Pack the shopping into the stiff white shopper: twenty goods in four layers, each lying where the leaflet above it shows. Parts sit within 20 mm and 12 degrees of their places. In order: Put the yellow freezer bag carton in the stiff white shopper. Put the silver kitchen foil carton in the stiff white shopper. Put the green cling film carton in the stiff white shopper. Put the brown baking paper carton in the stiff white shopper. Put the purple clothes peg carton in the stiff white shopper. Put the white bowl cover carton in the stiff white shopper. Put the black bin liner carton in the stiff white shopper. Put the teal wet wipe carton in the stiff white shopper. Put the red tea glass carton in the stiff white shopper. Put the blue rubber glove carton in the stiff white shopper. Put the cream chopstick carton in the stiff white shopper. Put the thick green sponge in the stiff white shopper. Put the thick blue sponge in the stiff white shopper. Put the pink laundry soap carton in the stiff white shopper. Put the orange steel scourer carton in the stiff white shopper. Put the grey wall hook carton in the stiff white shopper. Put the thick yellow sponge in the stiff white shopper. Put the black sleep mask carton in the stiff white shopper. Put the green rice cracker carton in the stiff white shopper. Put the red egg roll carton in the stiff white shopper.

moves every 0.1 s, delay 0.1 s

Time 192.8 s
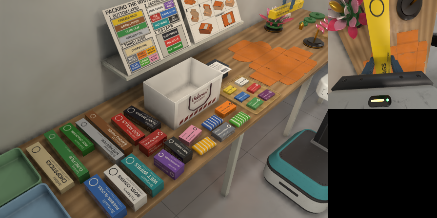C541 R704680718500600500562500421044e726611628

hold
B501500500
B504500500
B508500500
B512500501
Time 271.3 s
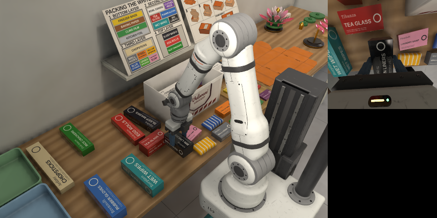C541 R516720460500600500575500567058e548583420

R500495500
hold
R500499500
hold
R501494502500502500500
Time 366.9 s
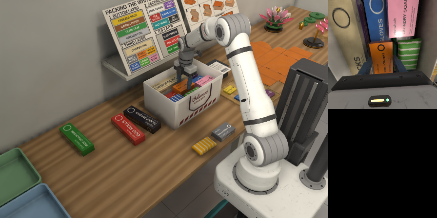C541 R527713546499600499567500426059e558605475

hold
R500500500500500500514
R500500500500500500506
hold
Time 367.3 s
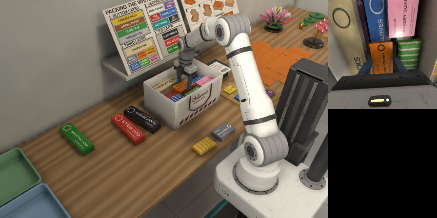C541 R527713546499600499567500426061e558605475

hold
R500495500
R500485500
R502472497
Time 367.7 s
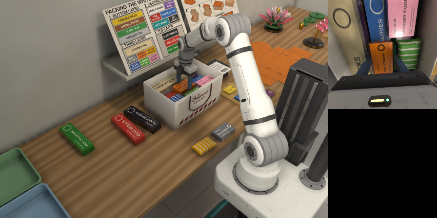C541 R527712546499600499567500426065e558605475

R506461493
R514460484500500500507
R524468472
R531480462
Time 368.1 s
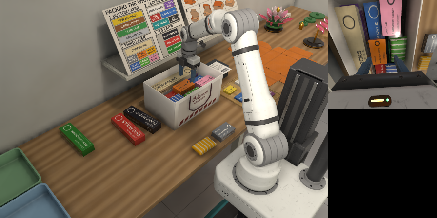C541 R532697540499600499567500426069e564595464

R535491457
R537497456500501499500
R538500456
R538501455
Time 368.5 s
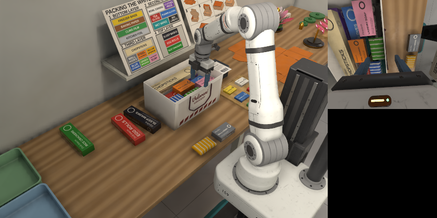C541 R545694525499600500567501426072e570588453

R537504455
R536510456499501500500
R535516458
R533525461500501499500
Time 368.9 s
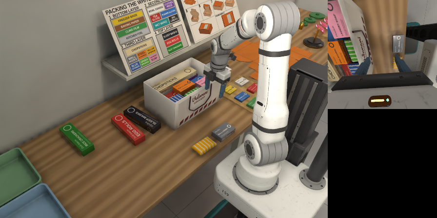C541 R560697507499600500566501425072e578581438

R529534466
R523542473500501499500
R516548481
R509545488
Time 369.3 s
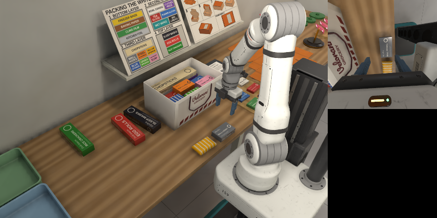C541 R571712495499600500565501424072e581580436

R504535494
R501521498
R501510500
R500503500
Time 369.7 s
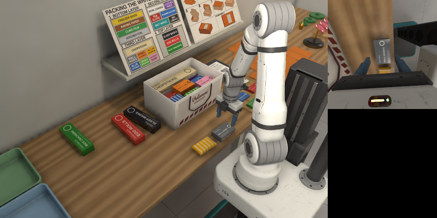C541 R572725493500600500565500424072e579584448

hold
hold
R500509499
R500519499
R500530499
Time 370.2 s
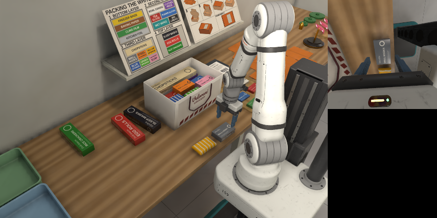C541 R572726492500600500565500424072e579585450

R500533499
R500530499
R500522500
R500511500
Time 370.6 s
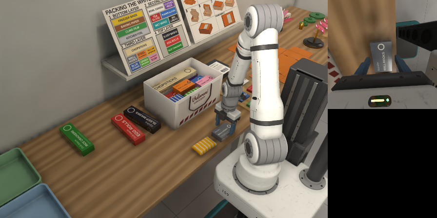C541 R572739492500600499565500424072e577592463

hold
hold
R500500500500501499480
hold
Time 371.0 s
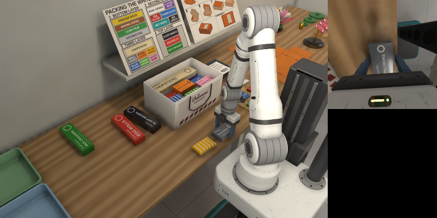C541 R572741492500600500565500424072e576594466

R499500500500500500500
hold
hold
hold
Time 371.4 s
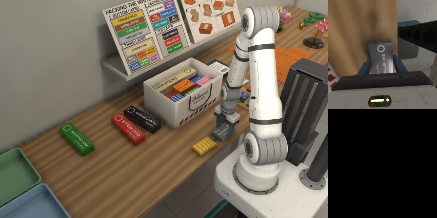C541 R572742492500600500565500424059e576594466

R500498500
R500488500500500500492
R500476500
R500469500
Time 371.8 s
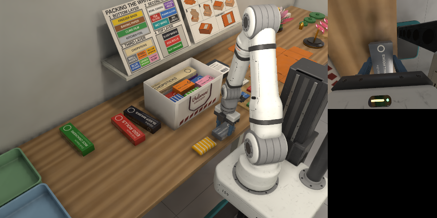C541 R572737492500600500565500424058e577591461

R500470500
R500481500
hold
hold
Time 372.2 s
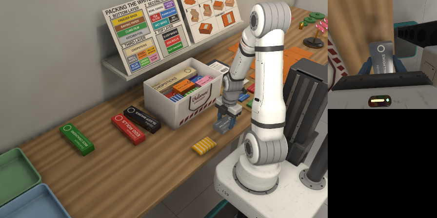C541 R572729492500600500565500424058e578586452

hold
hold
R497490502
R493478505
R486463509
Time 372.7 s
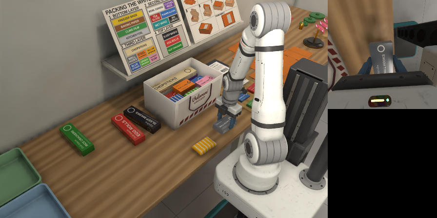C541 R572728492500600500565500424058e578586452

R480455511
R473451515500499500500
R469453518
R464457521
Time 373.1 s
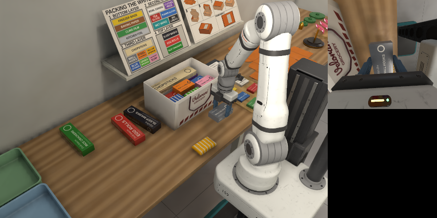C541 R564711496500600500565500424058e578581438

R460462523
R456469525500499500500
R453476527
R450483528
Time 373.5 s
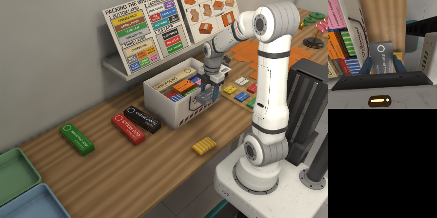C541 R549695505501600500566500425058e575581436

R448488529
R448493530500499501500
R448498530
R448503530
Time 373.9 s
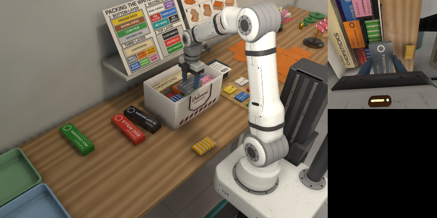C541 R528690517501600500567499425058e566585446

R450506528
R460506522
R472504516
R485501508
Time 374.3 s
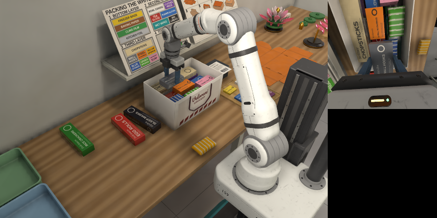C541 R509691528501600499567499426058e555594457

R493500504
hold
hold
hold
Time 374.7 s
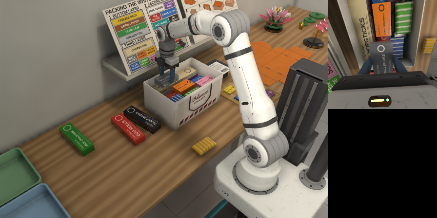C541 R505692530500600500567500426058e552596459

R500511500
R499524500
R499539500
R501545499
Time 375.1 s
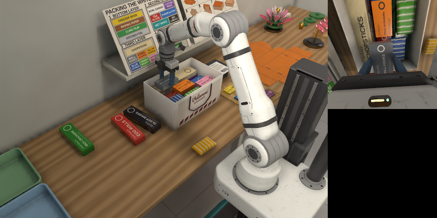C541 R505698530500600500567500426058e551597461

R504536496
R507521492
R511506487
R514501484
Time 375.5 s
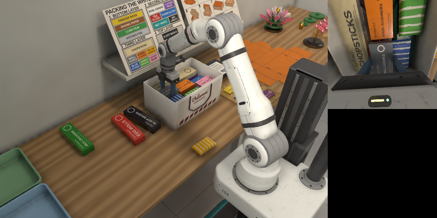C541 R506711528500600500567500426058e549601464

R512499488
R506500494
R498499502
R493498507
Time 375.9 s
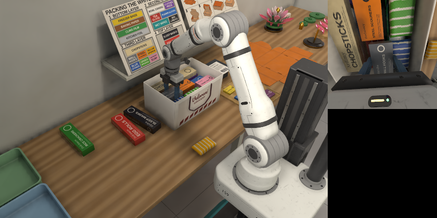C541 R510711524500600500567500426058e552598461

R490497510
R491499510
R494505506
R499512501
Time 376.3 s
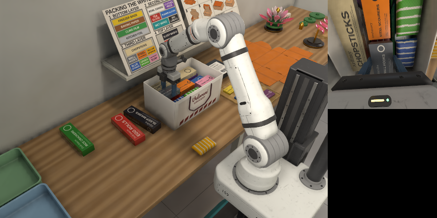C541 R506711528500600500567500426058e549600464

R501514499
R501513499
R500509500
R500505500
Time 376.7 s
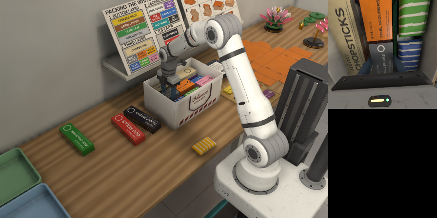C541 R507715528500600500567500426058e548602465

R500503500
hold
hold
R500503500500499500514
R500503500500499500507
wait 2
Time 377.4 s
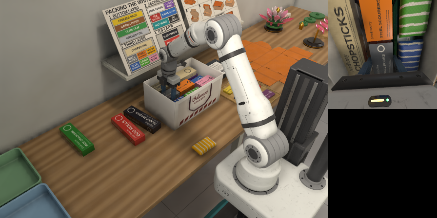C541 R507716528500600500567500426059e548602466

hold
hold
R500494500
R500486500
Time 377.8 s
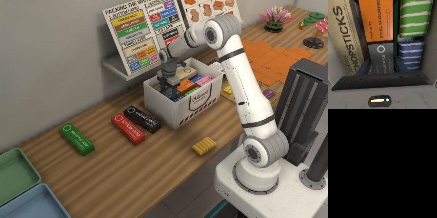C541 R507716528500600500568500426065e548602466

R500473500
R502461499
R510455494500501500505
R523457486
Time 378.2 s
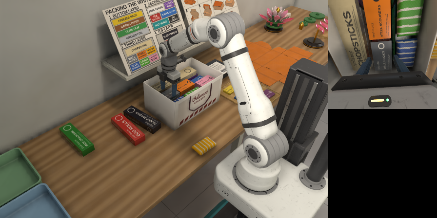C541 R507707528500600500568500426065e551599462

R535466478500501500500
R543476473500502500500
R547485471
R549490470500502499500
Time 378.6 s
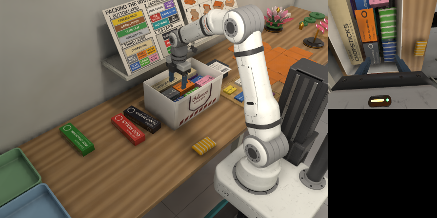C541 R519693520499600500566501425070e561588450

R549492470
R549492469499502499500
R550493469499502500500
R550494470499502500500
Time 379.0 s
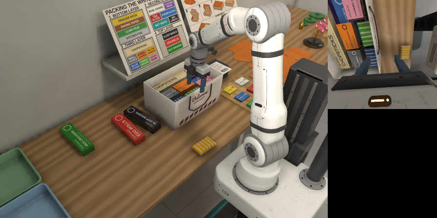C541 R539689508500600500564500423070e573581437

R549495470500502499500
R548496470500502499500
R543499474
R533502480
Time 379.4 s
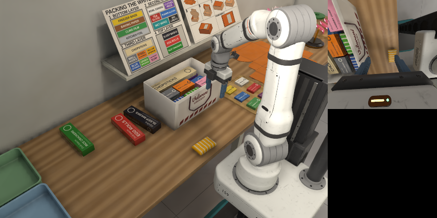C541 R559687496500600501562501422070e582578421

R520503488499501499500
hold
hold
R500500500
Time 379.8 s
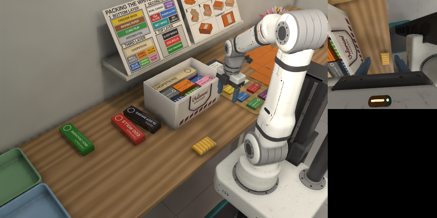C541 R568687490500600500561500421070e584577415

hold
B501500500
B507500500
B519500501
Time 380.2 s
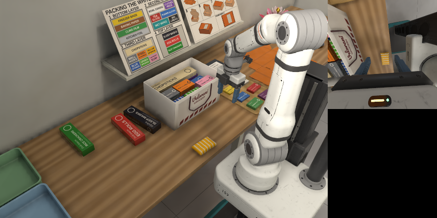C541 R568687490500600500561500421070e584577415

B533500501
B543500502
B548500503
B548500504
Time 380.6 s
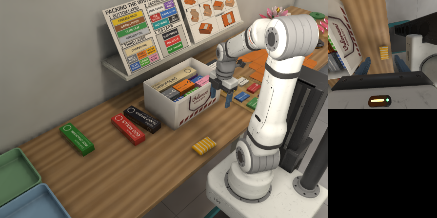C541 R558687480500600500561500421070e576577407

B543500504
B533500505
B519500505
hold
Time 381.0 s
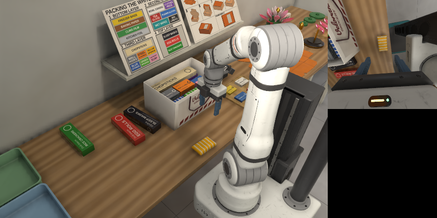C541 R546687470500600500561500421070e564577395

hold
hold
hold
hold
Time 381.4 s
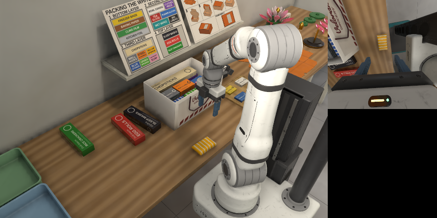C541 R545687469500600500561500421070e562577394

R501501500 B500500500
R501508500
R501517500
R502531501
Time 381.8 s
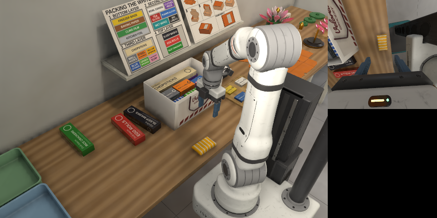C541 R546689469500600500561500421070e562577395

R502542501
R502550500
R502551501500499500500
R502549501
